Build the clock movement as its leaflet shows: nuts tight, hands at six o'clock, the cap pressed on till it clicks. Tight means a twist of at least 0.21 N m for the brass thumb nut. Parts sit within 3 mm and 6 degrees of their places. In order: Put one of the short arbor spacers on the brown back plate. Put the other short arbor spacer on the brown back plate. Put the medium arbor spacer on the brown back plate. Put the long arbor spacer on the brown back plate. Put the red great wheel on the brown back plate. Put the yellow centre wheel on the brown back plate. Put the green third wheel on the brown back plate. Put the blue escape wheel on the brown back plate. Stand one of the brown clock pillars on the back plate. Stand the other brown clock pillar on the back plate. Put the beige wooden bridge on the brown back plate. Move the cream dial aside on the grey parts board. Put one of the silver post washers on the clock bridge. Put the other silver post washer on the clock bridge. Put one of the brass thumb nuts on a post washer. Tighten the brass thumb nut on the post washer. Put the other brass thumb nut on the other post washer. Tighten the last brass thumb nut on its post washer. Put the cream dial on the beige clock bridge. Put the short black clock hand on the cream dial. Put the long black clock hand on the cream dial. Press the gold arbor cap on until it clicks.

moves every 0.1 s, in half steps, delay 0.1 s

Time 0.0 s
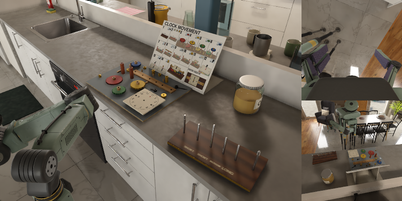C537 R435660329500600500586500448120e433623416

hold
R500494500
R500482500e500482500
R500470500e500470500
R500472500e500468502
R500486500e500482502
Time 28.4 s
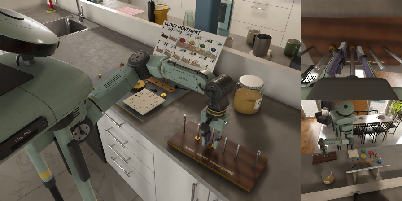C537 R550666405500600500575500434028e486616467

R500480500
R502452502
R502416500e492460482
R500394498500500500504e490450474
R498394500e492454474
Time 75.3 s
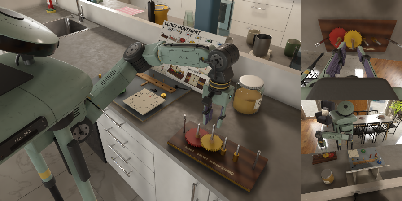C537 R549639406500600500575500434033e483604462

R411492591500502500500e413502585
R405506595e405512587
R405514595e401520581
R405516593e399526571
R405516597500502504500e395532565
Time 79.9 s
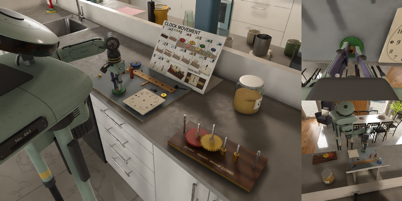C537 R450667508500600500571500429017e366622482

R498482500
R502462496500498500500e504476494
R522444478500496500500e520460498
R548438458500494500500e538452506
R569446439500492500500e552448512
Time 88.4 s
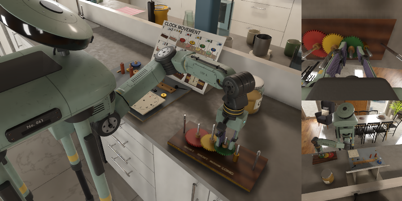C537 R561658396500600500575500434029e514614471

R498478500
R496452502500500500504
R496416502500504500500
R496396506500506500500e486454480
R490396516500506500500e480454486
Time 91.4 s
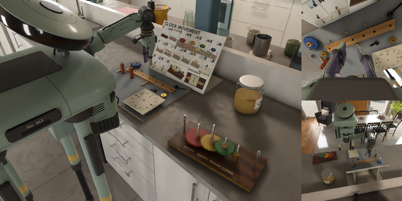C537 R489647541500600499538499407033e414616502

R439514623502510500500e516516512
R445512616504510500500e528512516
R447516610504508502500e536510516
R453522602504508502500e542512518
R469540570502506500500e526518514
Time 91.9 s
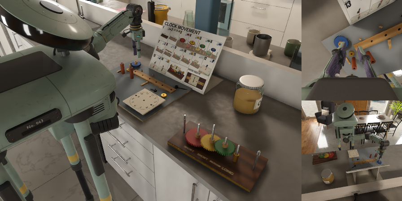C537 R473651572500600499529499404033e420620505

R486552536502506500500
R496544514
R498528504
R502512502
R502506500
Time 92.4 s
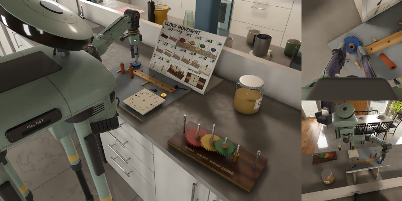C537 R470661579500600500526500403033e422625507

hold
hold
R500500500
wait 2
R498510500
R496520500
R496526500
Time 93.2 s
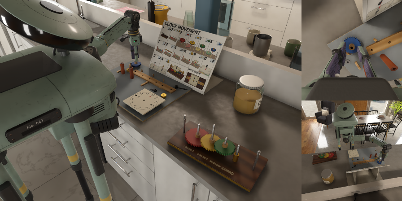C537 R470662579500600500526500403033e421626507

R500524500
R500518500
R500512500
hold
hold
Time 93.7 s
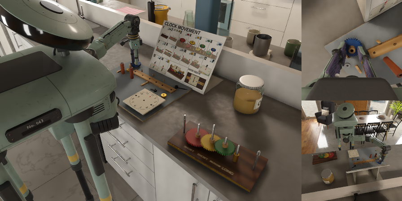C537 R469667579500600500526500403033e419629507

R500500500502500500476
hold
hold
hold
hold
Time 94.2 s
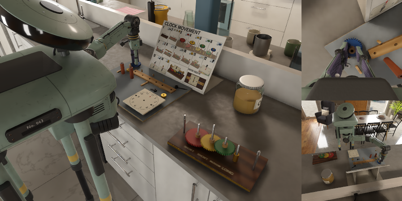C537 R469668579500600501526501403018e419629507

hold
hold
hold
hold
hold
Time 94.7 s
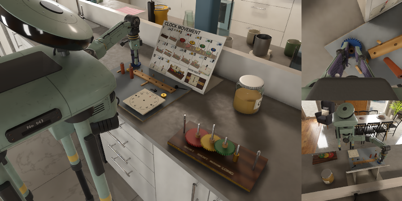C537 R469668579500600501526501403016e419629507

R500480500
R504458494500498500500
R520440470500496500500e506466494
R539434444500494500500e498460488
R553442418500492502500e490464486
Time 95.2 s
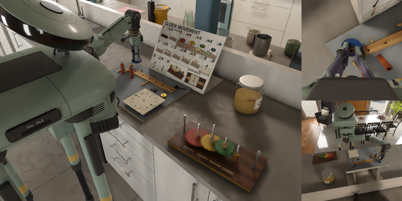C537 R472658575500600501528501404016e420625507

R561458405498490500500e488474488
R567470395498490500500e490480490
R567474393498490500500e496482492
R565478391498490500500e502482494
R563482393496490498500e506480494
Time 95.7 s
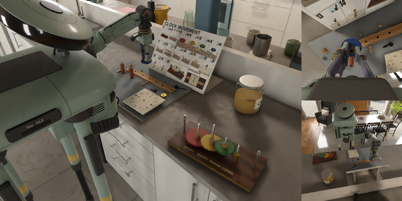C537 R489648549499600502536502407016e417618503

R567482391496490498500e516474494
R571478393498490500500e528476498
R573478391498490500500e536472498
R571480387498490498500e540468496
R569480389498490498500e544466494
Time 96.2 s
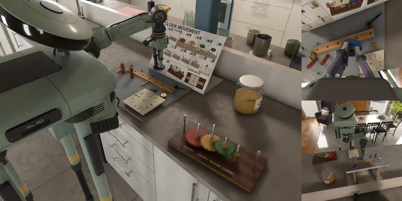C537 R507643520499600501545501411016e422611502

R565480393498490500500e550466492
R565484389498490500500e562486505
R565486383498490498500e570492507
R565488383498492498500e580502509
R561488387500492500500e584496501
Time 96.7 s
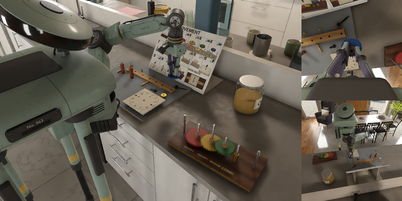C537 R524639490499600501553501415016e437604501

R561488385500490500500e594500499
R557488387498490498500e590494491
R553490384498490498500e596500487
R549490384500490500500e596494475
R551492384500490500500e602500469
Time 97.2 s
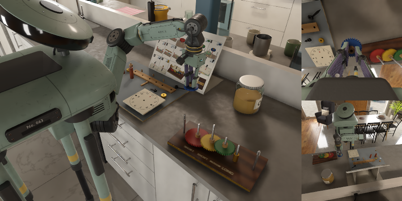C537 R539635459500600501560501420016e461603500

R555494380498490500500e604498459
R551498384498490498500e602506455
R549498382498490498500e598502445
R547498382500490498500e595502437
R545496386500492498500e591506431
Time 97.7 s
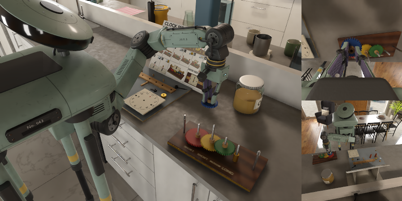C537 R553634427499600501567501426016e489603488

R547498388498492498500
R549502386498490498500
R549508390500490498500
R545514402500492498500e565518423
R537526430498494498500e552530446
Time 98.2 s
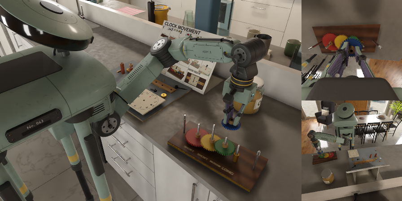C537 R565635398499600501573502432016e510602466

R526536456498496498500
R514530480
R504520492
R500512498500500500500
R500506498
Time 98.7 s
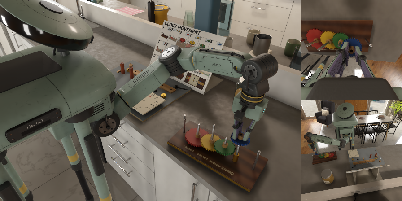C537 R569642389500600500575500434016e518608458

hold
hold
R502500500
hold
hold
hold
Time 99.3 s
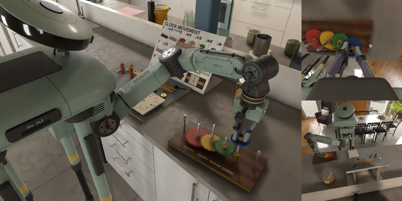C537 R570642388499600500575501434016e519608458

R498504498
R498508496
R500510496500498500500
R500510498
R500512498
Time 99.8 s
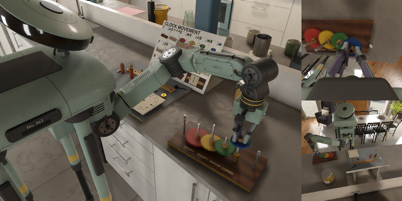C537 R569644388499600501576501435016e519608458

R500512500
hold
hold
hold
R500514500
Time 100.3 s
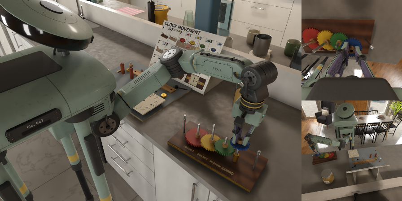C537 R569645388499600501576501435016e519609458

R500530500
R500542500
R500542500e502514510
R500534500
R500522500500500500515
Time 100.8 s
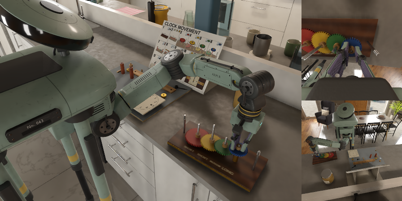C537 R569654388499600501576501435016e520613460

R500510500500500500512
hold
hold
hold
hold
R500478502500500500507
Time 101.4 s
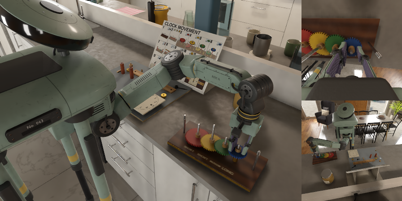C537 R569656388499600501576501435028e520614461

R496454506
R482428524
R464414550500502500500e460460532
R449426574e445464556
R439448589
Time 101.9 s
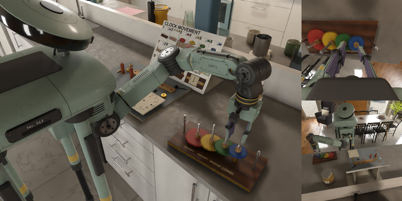C537 R565642393500600500575500434036e516608463

R433466599
R425476603500502502500
R421482607e417510585
R419486609
R419488613
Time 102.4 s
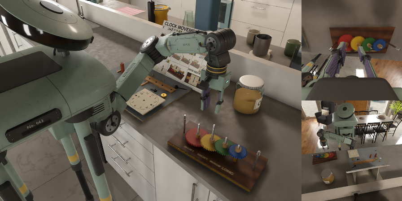C537 R547632419500600500574499433035e497607485

R419490617502502502500e385510569
R421486615e368492555
R419482607e366492541
R423488609e370502533
R429496613500502502500e370504521
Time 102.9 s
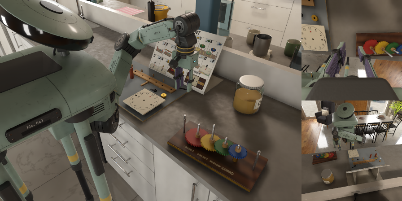C537 R526628449501600500574500433036e465609502

R427500613e366502509
R425502607e370500495
R423502605e374498485
R425502605502502502500e386498477
R423506609e392502471
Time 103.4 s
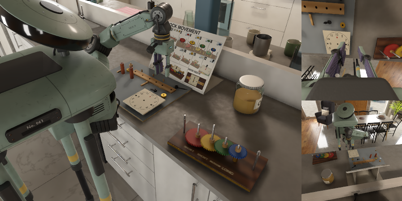C537 R506628478500600500573499432035e431610504

R421512611e402508469
R421516613e414510469
R423518611500502500500e428512471
R425522611e438500465
R423526615e446492464
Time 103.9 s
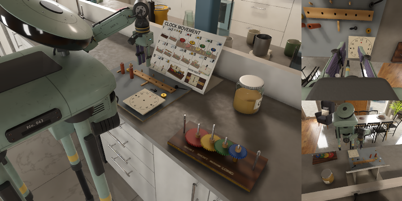C537 R485631507500600499572499431035e406612496

R425526613e462494472
R427528615e476506488
R425530615502502502500e486518500
R425532609e490506496
R431534601e496500496
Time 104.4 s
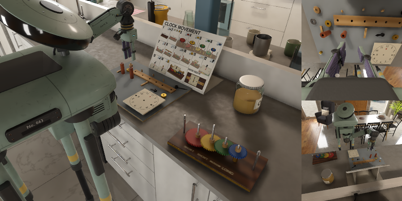C537 R465638537500600499571499430036e397614491

R441536591504500500500e502510506
R457544572e502524514
R474548546e496526510
R488540522e492522504
R498528506e492514500
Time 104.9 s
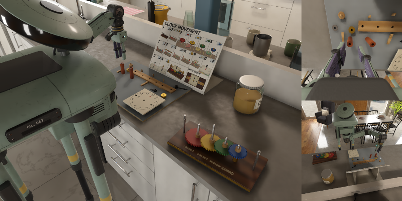C537 R451648558500600499571499430036e397617493

R502516500e496504500
hold
hold
hold
hold
R500514500
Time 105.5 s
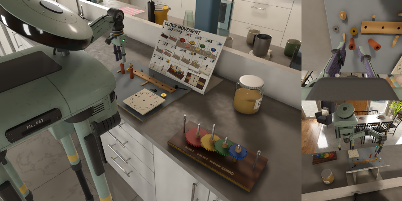C537 R451652558500600500571500430036e396619493

R500528498
R500542498
R502546500
R500542500
R500534500
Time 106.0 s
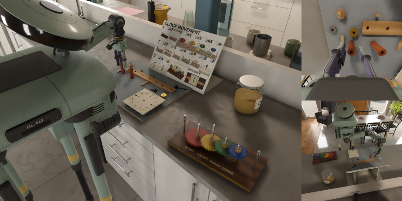C537 R451661558500600500571500430035e393624493

R498522498e494506498
R498512498e496500496
R498504500
hold
R502500500500502500475
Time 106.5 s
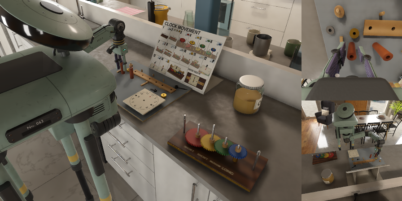C537 R450666558500600500571500430036e392626492

R502500500
R500500500500500500500
hold
hold
hold
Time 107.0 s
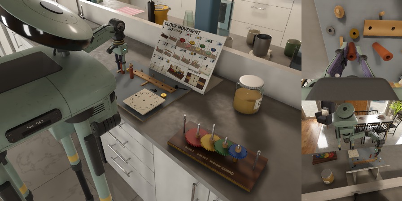C537 R450666558500600500571500429020e392626492

hold
hold
hold
hold
R502478500
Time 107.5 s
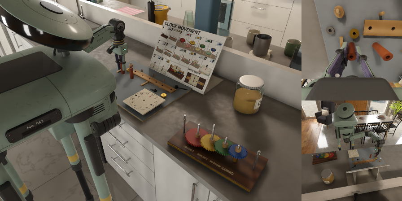C537 R450666558500600500571500429019e392626492

R504454496
R514422480e512460494
R526404458e514446488
R543408428500498500500e508446482
R557428405e502456480
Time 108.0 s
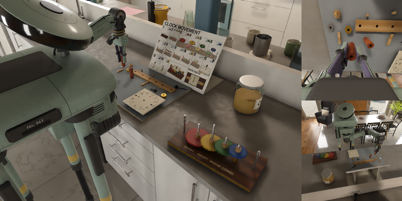C537 R455648552500600501571500430019e394618491

R563452391498498500500e500476488
R569466385e506488498
R569480383e508496504
R567488383496498500500e514498510
R563492389e520502516
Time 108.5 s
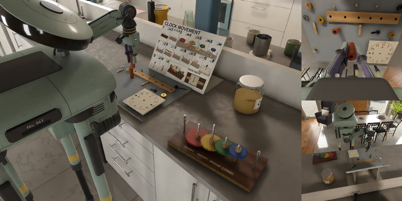C537 R472637522500600501572501431019e395611488

R561492393e530500520
R563488391498498498500e540492522
R569484385e556488529
R569484379e566484529
R567490379498498500500e572476523
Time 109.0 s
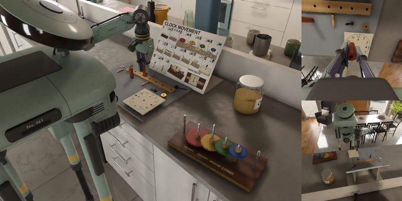C537 R489634492500600501573501432019e404609493

R567492377e582470519
R569492375e596470519
R567492383e608480519
R565490387496498498500e622488517
R567490385e642498515
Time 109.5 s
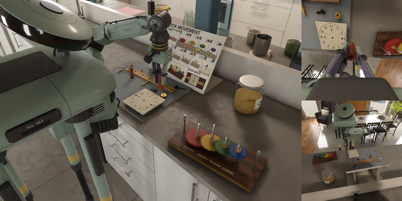C537 R507631460499600501574501433019e428601498

R569492383498498498500e652498501
R565498389e650504489
R555504396e634506479
R545514416e612516479
R535522436498498500500e582516483
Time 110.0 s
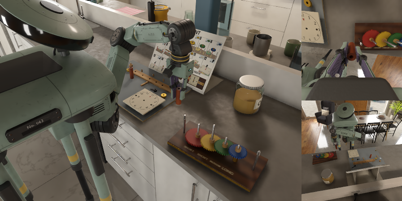C537 R522630432500600501575501433019e466600497

R522526460e546512490
R510524482
R502518496
R502514500
R502508500
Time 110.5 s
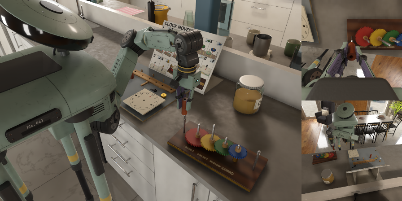C537 R526636424500600500575500434019e477603495

hold
R500500500
hold
R502500500
hold
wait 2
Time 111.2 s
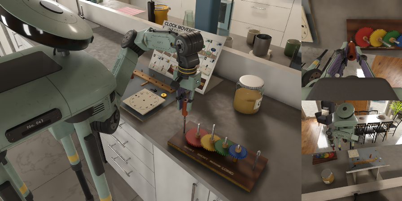C537 R527637424500600500575500434019e477603495

R500502500
R502506500
R502508502
R502510502
R500510502
R500510500
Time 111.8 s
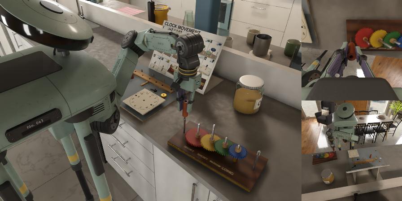C537 R527639425500600500575500434019e478604495

R500508500
hold
R500500500
hold
R500502500
R500512500
R500528500
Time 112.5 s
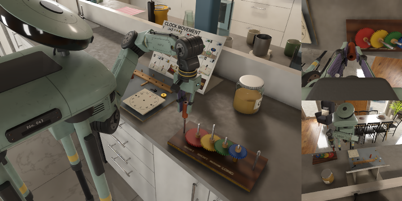C537 R527640425500600500575500434019e478605496

R498548500
R496562500500500498500
R498568500
R496562498
R498552500
